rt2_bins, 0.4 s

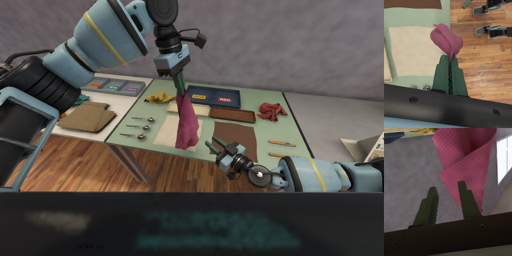R 404 -81 998, 76 64 -10, -64 77 0, 31. L 472 35 1196, -8 -18 -98, -90 43 -1, 2. Base. Head 0 49. Camera 94 0 1437, 66 0 -75, 0 -100 0

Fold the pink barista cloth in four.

0 128 128 128 128 128 128 183 132 126 125 132 126 74 245 128 128 128 128 128
